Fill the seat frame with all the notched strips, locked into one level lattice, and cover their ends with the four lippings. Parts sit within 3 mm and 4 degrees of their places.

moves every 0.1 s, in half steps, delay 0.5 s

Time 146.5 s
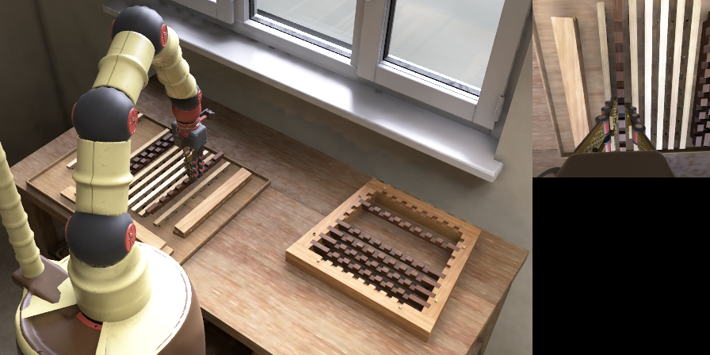C543 R444831609500600501421500561013e432678546

R593492459498528499500
R591492458498528499500
R591492455499528497500
R593494455499528497500
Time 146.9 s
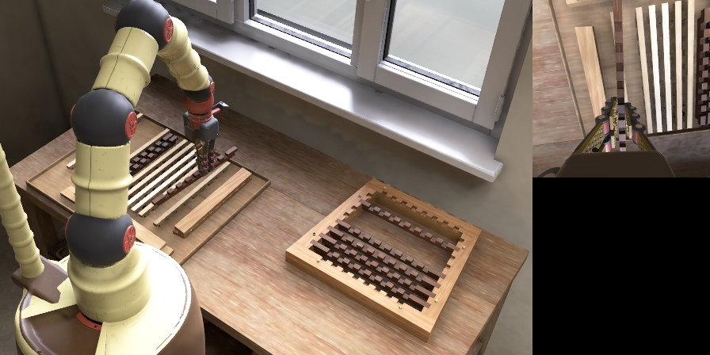C543 R455821603500600501429499570013e437671540

R594498453501528498500
R594502457500528500500
R589502462498528499500
R588498463498528499500
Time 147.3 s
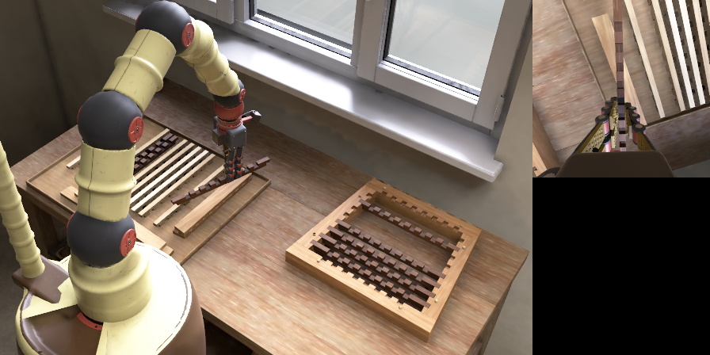C543 R474820595499600501445499583013e448670535

R589494459499528497500
R590492457501528498500
R587496453501528498500
R590498453498530499500
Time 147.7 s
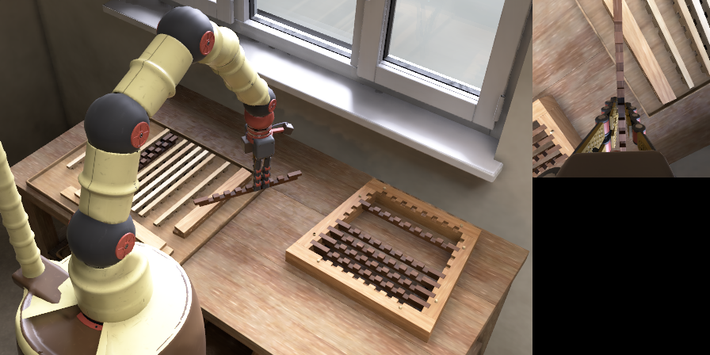C543 R494820586500600501463499593013e458670530

R592494454498530499500
R595494456499528497500
R596492454501528498500
R593494452500528500500
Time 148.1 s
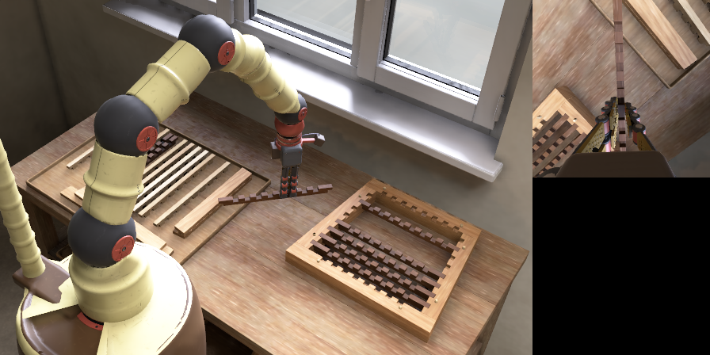C543 R512820578500600501484499599013e468672525

R591492451500528500500
R590494453499528497500
R590494457499528497500
R589496462499528497500
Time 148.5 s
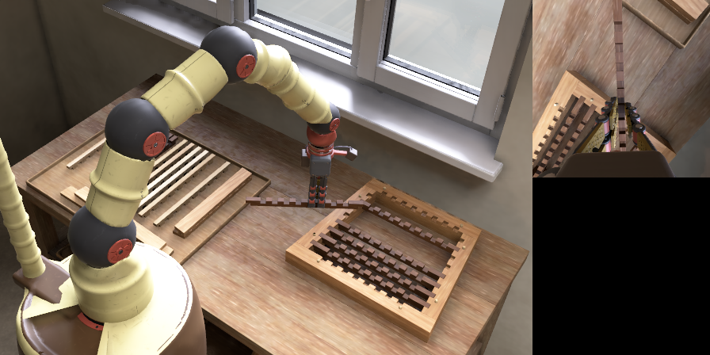C543 R531820569500600501505499600013e478675520

R589494466499528497500
R580496466498526499500
R575496467500522500500
R565496468501520498500
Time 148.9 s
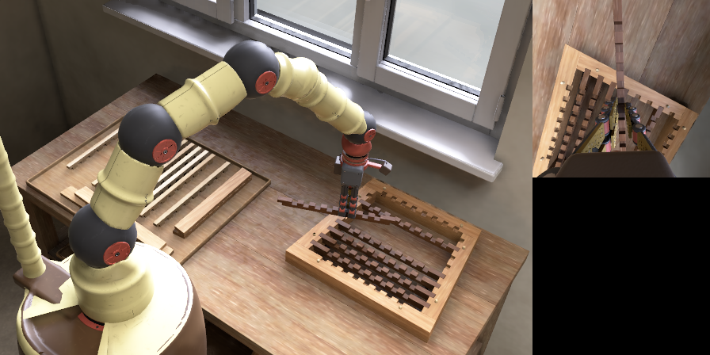C543 R551819559500600501526499597013e488680515

R557496470499520497500
R547502474499518497500
R538514478501514498500
R525524485501508498500
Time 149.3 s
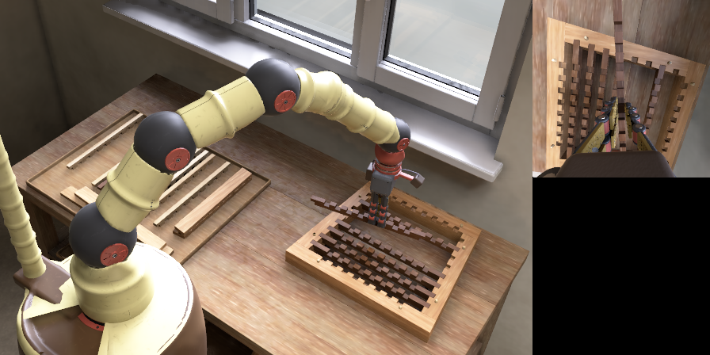C543 R570819551500600500545500589013e498687511

R512528491
R502526497498502499500
R497520498
R496514500
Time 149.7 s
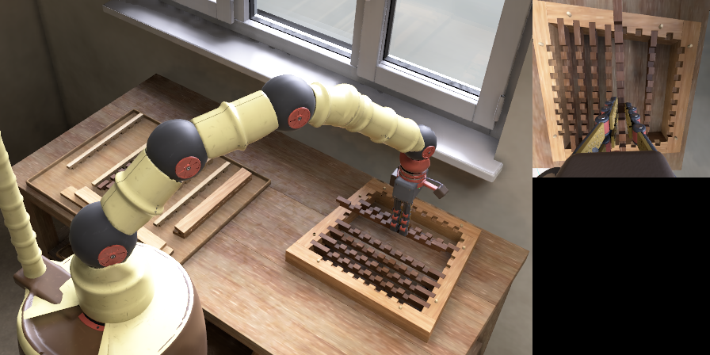C543 R583819545500600500557500582013e505693507

R498508499
R498502499
hold
hold
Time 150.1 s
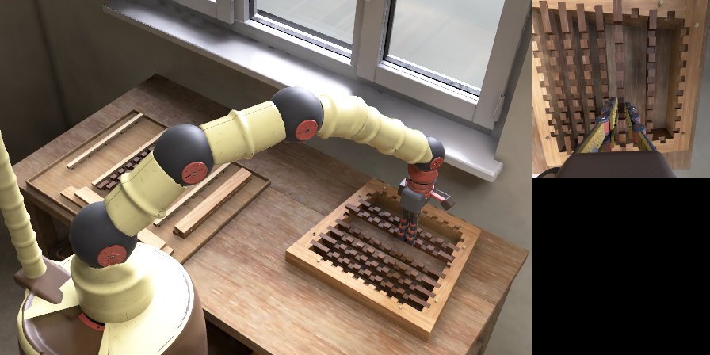C543 R587826543500600500561500580013e508699507

hold
hold
hold
hold
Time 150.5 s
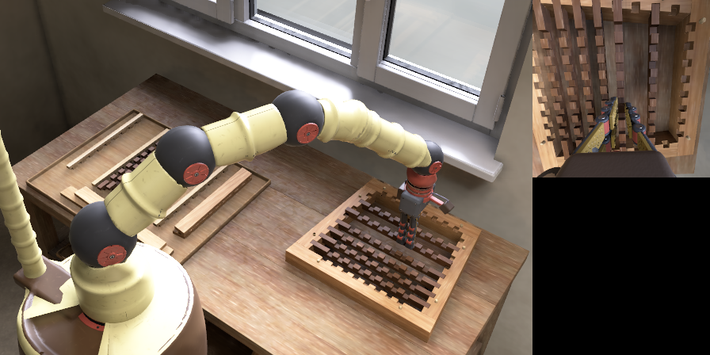C543 R587829543500600500561500579013e509701507

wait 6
R495494501
hold
hold
hold
R496498500
hold
R494500499501498498500
R497502498
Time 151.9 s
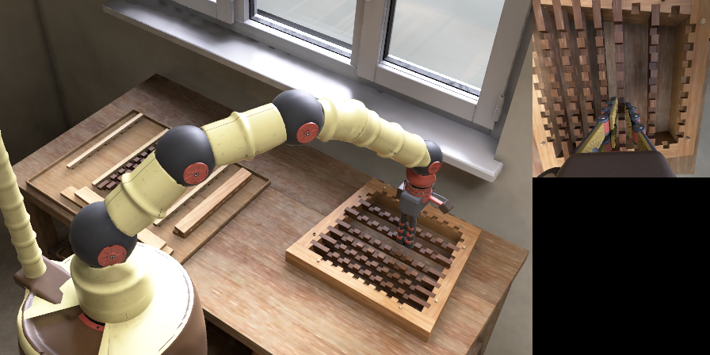C543 R587829544501600500561500579013e508701507

R495504497
R497502498
R496500500
hold
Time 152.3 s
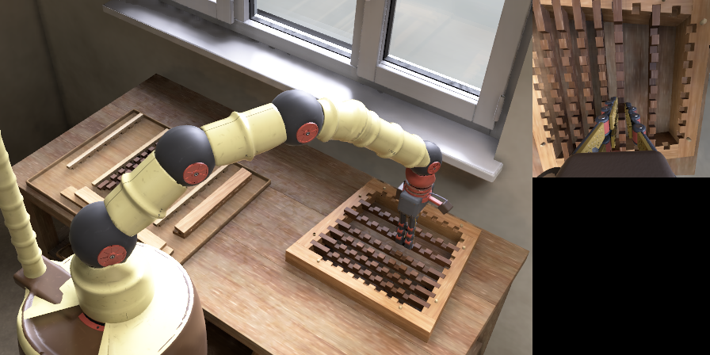C543 R587829544501600500561500580013e508701507

hold
hold
hold
hold
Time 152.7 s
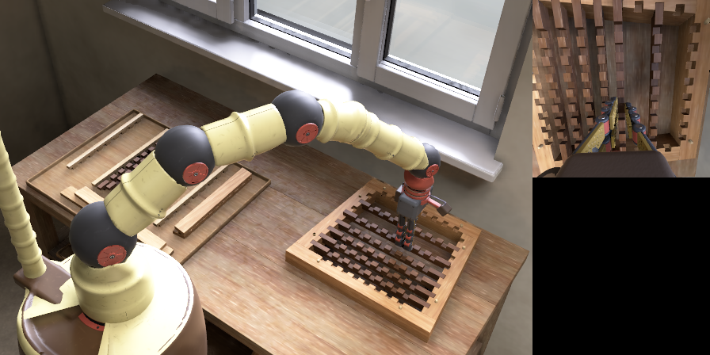C543 R586831543501600500560499580013e508701507

hold
hold
hold
R498496499
hold
R498498499
R498498499
R498498499
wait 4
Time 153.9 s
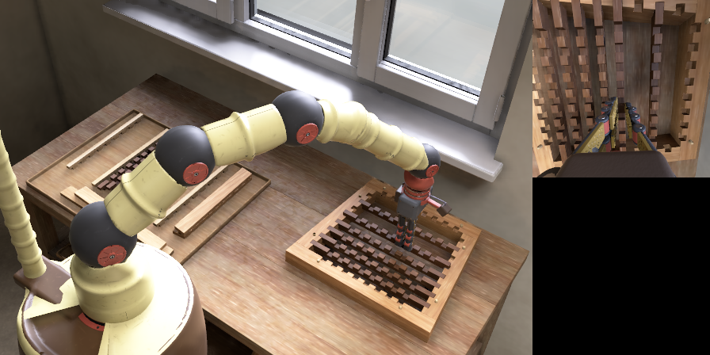C543 R586831543501600500560499580013e508702507

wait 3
R497498501
R497500498
R497500498
R497498498
R498498499
hold
hold
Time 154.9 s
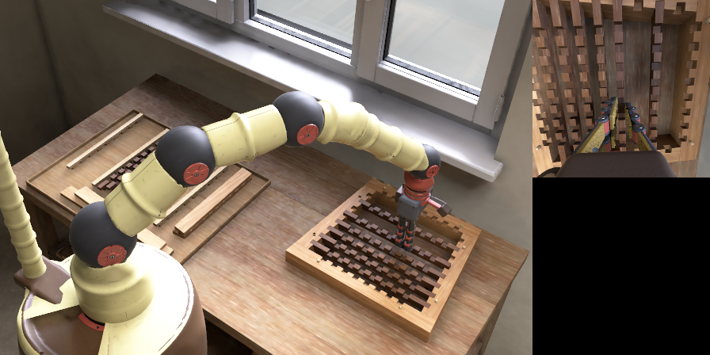C543 R586832543501600500560499580013e509702507

hold
hold
hold
R496496500
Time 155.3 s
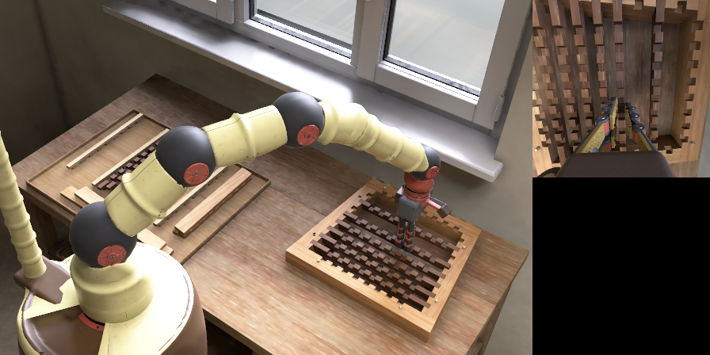C543 R587832543501600500560499580013e509702507

R496498500
R496500500
R497502501
R497502501
R497502501
R497500498
R497498498
hold
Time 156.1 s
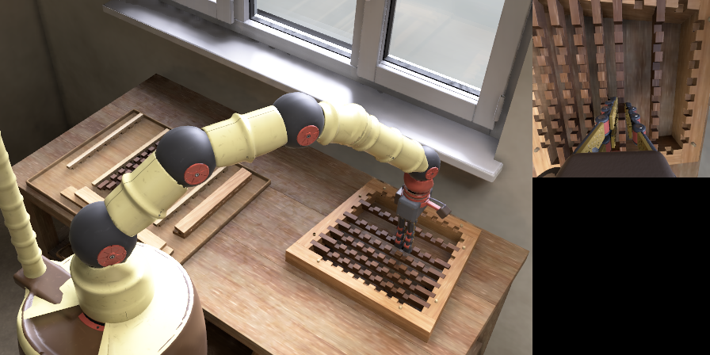C543 R586833543501600500560499580013e509703507

hold
hold
hold
hold
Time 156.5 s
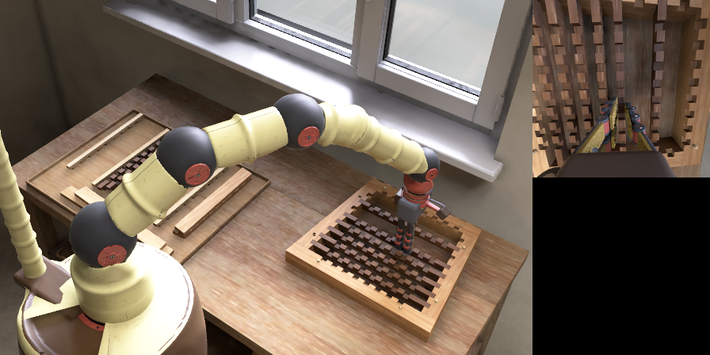C543 R586834543501600500560499580013e509704508

R496498500500500500514
R496498500500500500507
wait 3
R498494499
hold
hold
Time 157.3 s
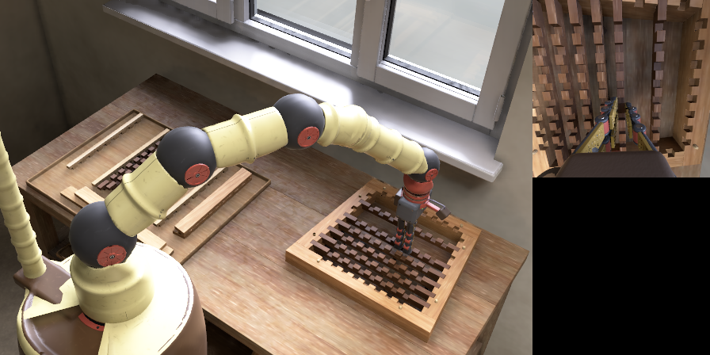C543 R586834543501600500560499580017e509704508

hold
hold
hold
hold
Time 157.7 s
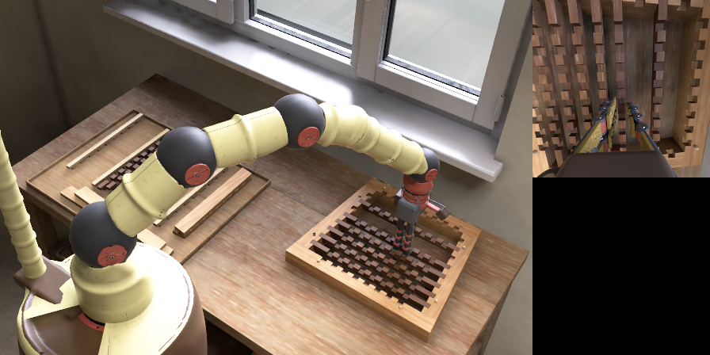C543 R586834543501600500560499580020e509704508

R497490501
R497484501
R497474498
R497468498
R497462498
R496462500
R497468501
R498476499
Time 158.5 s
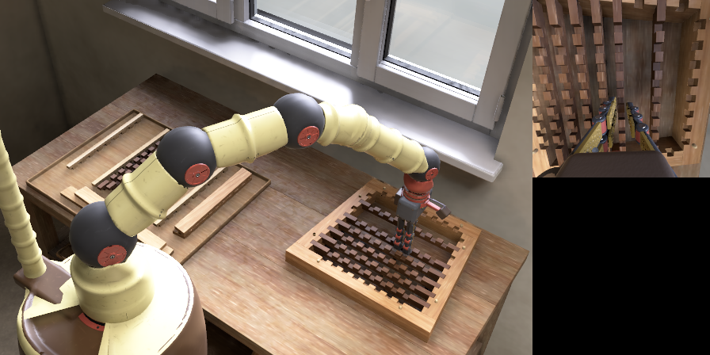C543 R586833544501600500560499580020e509703507

R500482500
R500488500
R498492499
hold
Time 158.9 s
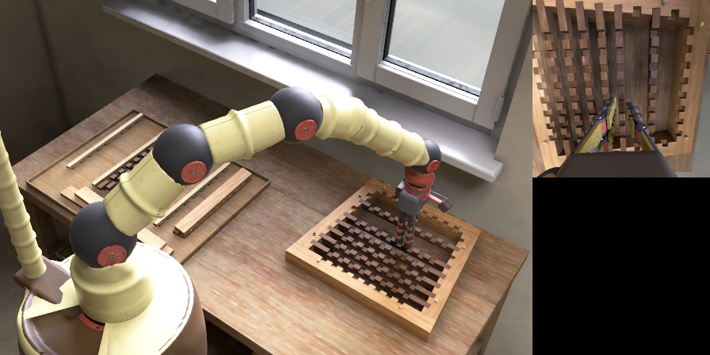C543 R586826543501600500560499580020e507698507

hold
hold
R489496503500498500480
R478494506500496500500
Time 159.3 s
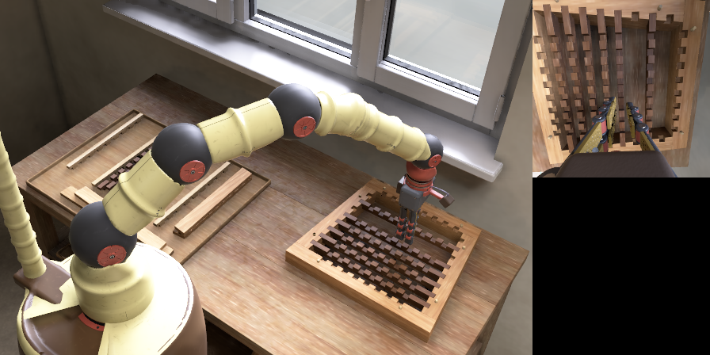C543 R587823543501600500560499580020e507697506

R465492512500494500500
R455490518500490500500
R438488524500488500500
R419490527500484500500
R409488533500482500500
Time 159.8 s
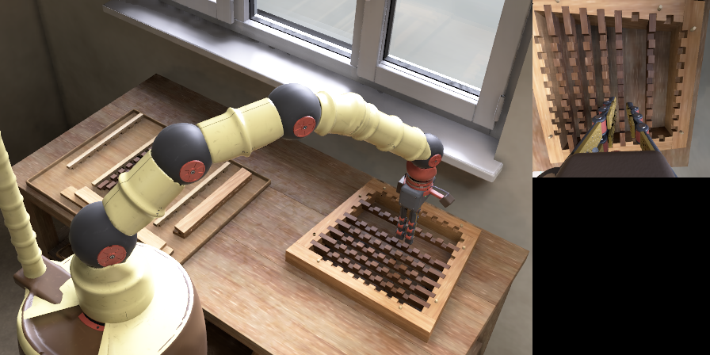C543 R586823543501600500560499580020e507696507

R404490534499480502500
R401490535499480502500
R401490535502480501500
R402486533502480501500
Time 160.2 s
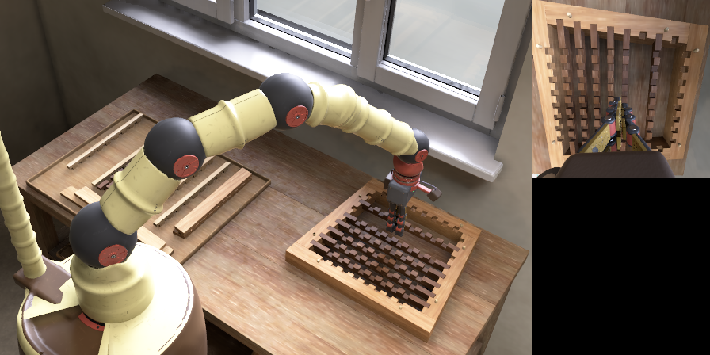C543 R577822547501600500554499584000e502691508

R403486532499480502500
R404488534499480502500
R403490539501480503500
R405492540501478503500
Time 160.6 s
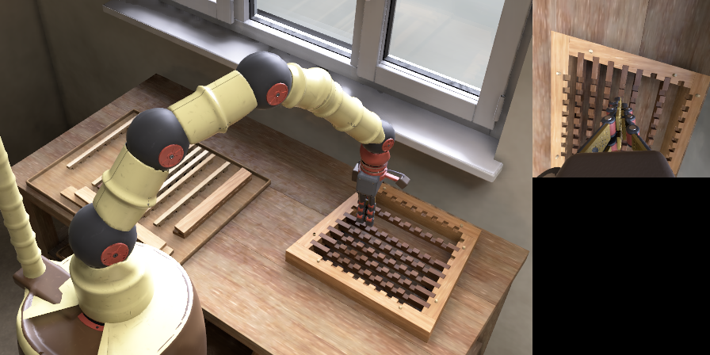C543 R558820554501600500542499591000e492682512

R409492542499478502500
R409494545500478500500
R410498547502478501500
R411498546501476503500
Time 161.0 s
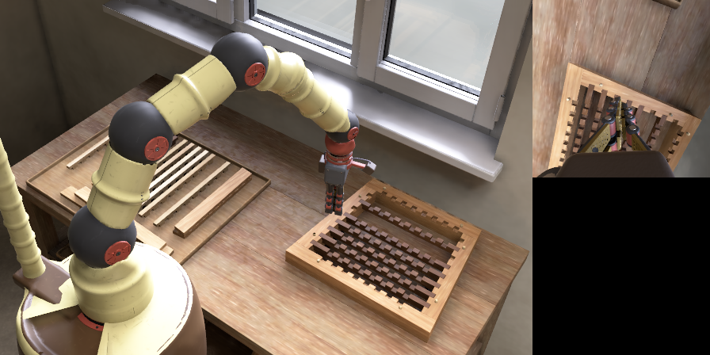C543 R537818561501600500528499596000e480674516

R414498545501476503500
R415498543502476501500
R415498543502478501500
R411498541500478500500
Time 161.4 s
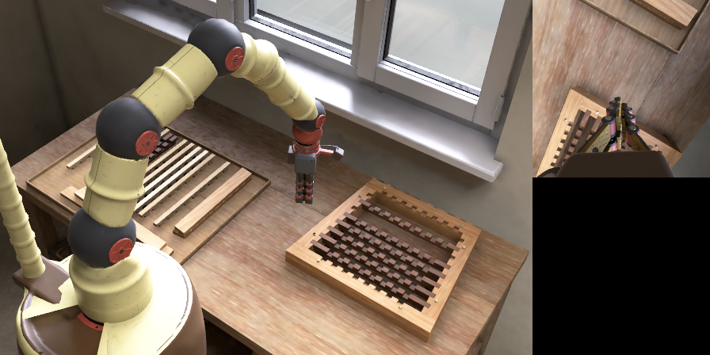C543 R518818570501600500512500599000e470670521

R409500542499476502500
R409498542501476503500
R410496543501478503500
R410496543502478501500
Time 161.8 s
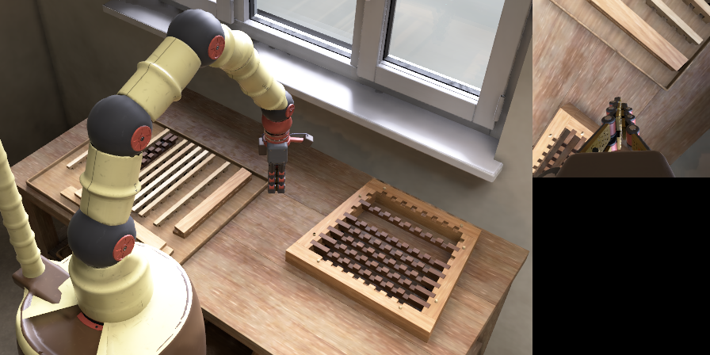C543 R500818580501600500495500600000e461668526

R409498545502476501500
R408500546501476503500
R410500547501476503500
R411498546502476501500
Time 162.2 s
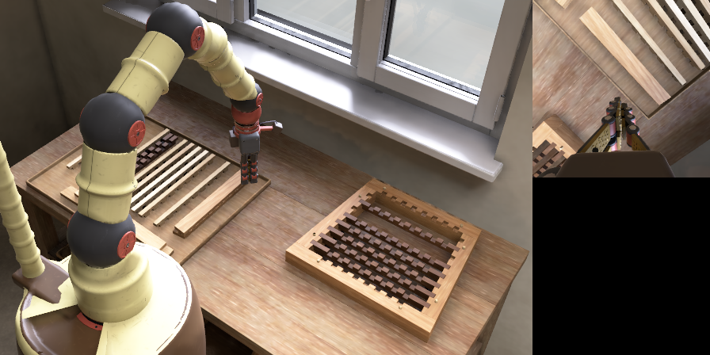C543 R481818590501600500478500597000e451668532

R412498544502478501500
R409496545501478503500
R408494546501476503500
R411494546502476501500
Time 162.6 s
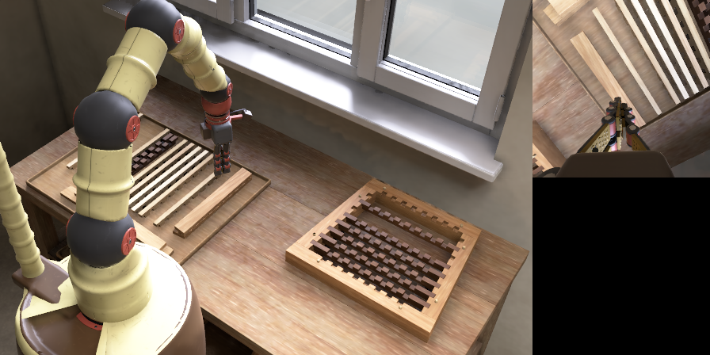C543 R462818600501600500461500592000e440669537

R412498544502476501500
R413496542502478501500
R411496541501478503500
R417498540501478503500
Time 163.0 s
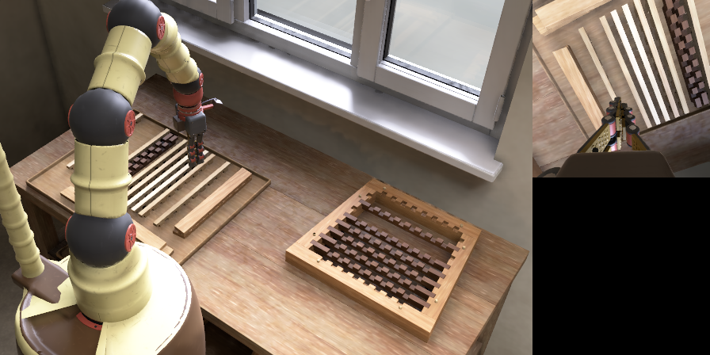C543 R443819610501600500446500584000e430671542

R424506535502480501500
R437518528502484501500
R451530520502488501500
R471540513502492501500
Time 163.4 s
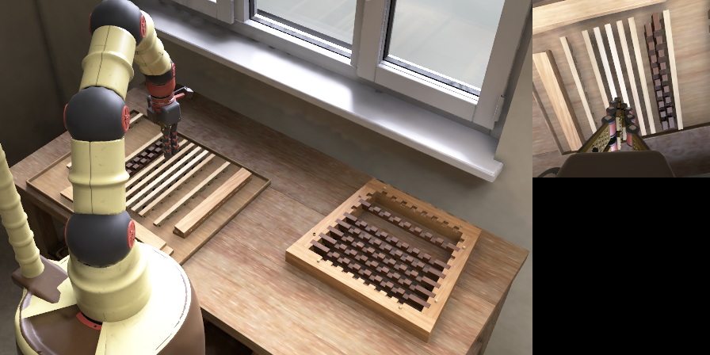C543 R424819620501600500433500574000e420675547

R485542510
R496538502
R500532500
R501522498
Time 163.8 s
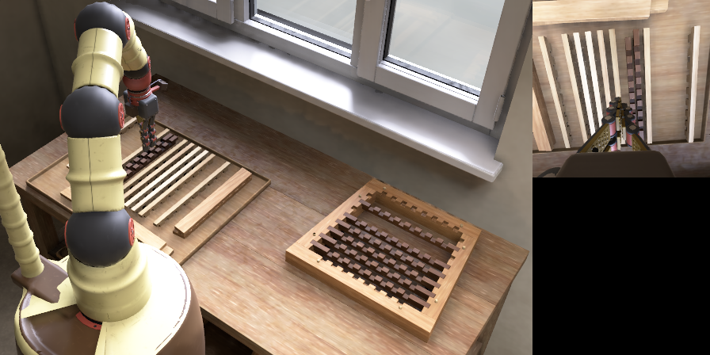C543 R408821628501600500422500563000e412680552

R499514497
hold
R499500497
hold
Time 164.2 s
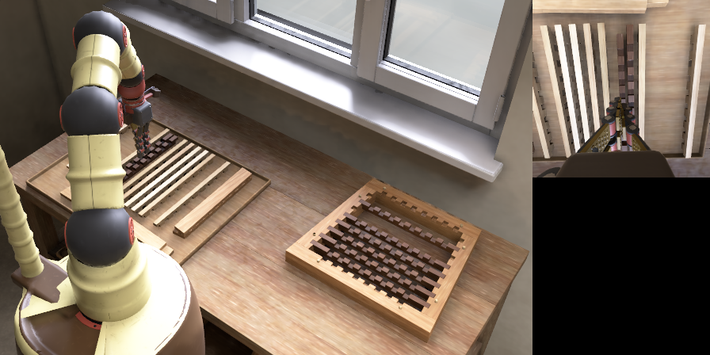C543 R404830631500600500420500560000e409687557

hold
hold
hold
hold
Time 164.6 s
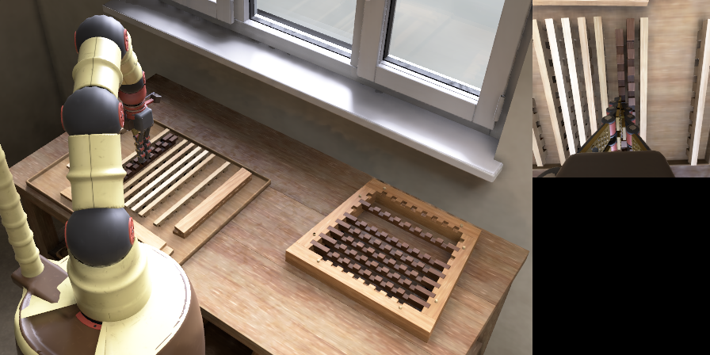C543 R404834631500600501420500560000e409690558

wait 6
R503496495
hold
hold
hold
R501498498
R501500498
R501500498
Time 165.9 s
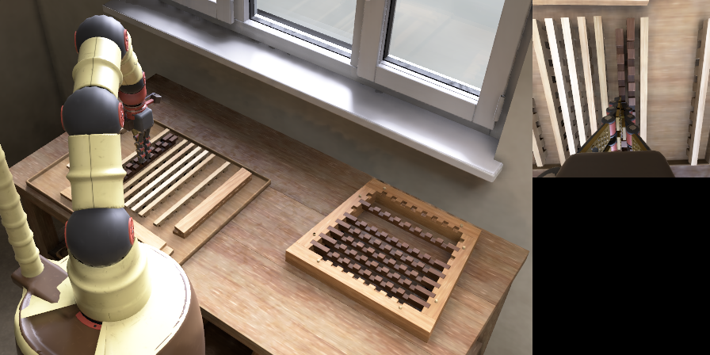C543 R404834631500600501420500560000e409690558

R501500498
R501502498
R501502498
R502502497
hold
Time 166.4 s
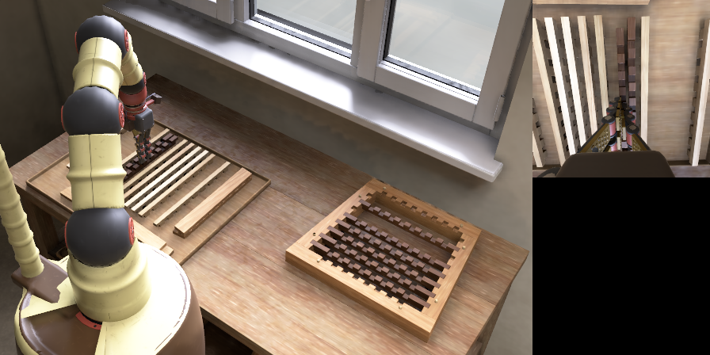C543 R404835631500600501420500560000e409690558

R504498493
R506496494
R506496494
hold
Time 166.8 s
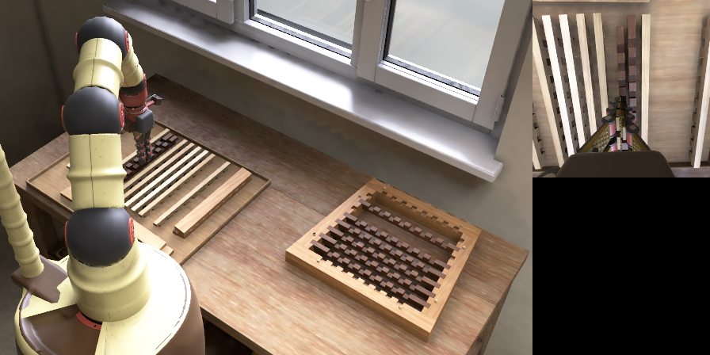C543 R404836631500600501420500560000e409691558

hold
hold
R500496496
hold
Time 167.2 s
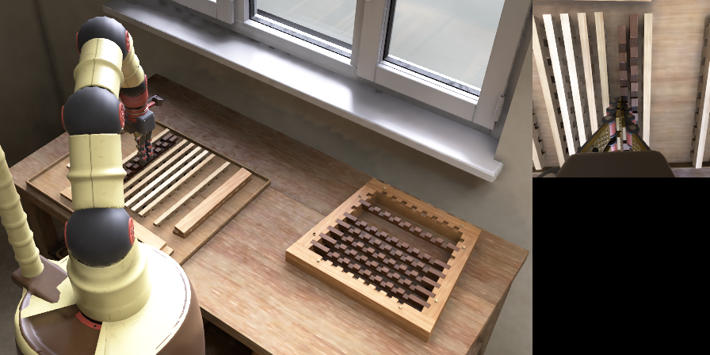C543 R405837630500600501420500560000e410691558

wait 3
R500496500
R497494501
R496494502
R495496501
hold
R498498499
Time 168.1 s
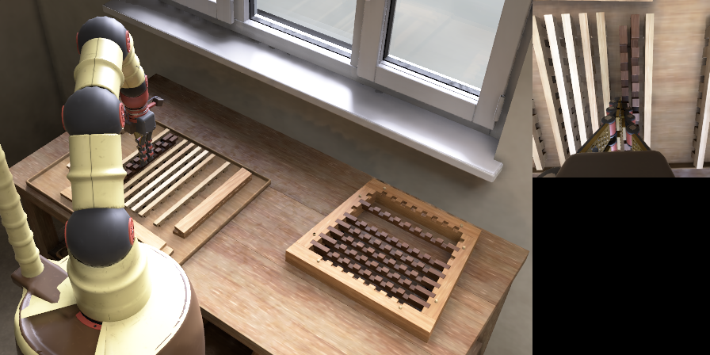C543 R405837630500600501420500560000e410691558

R499498497
R500500496
R503500495
R504502493
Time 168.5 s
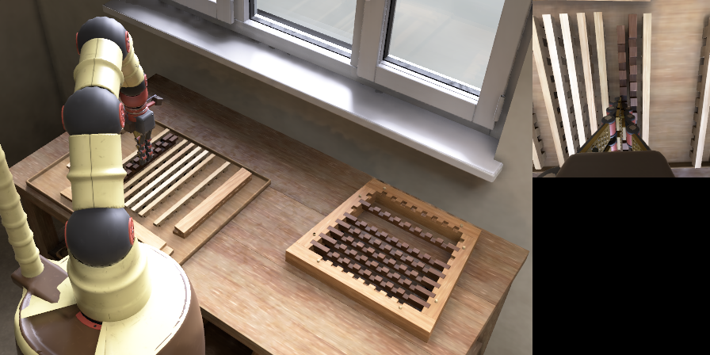C543 R404836631500600501420500560000e409691559

R506500494
R507500492
hold
hold
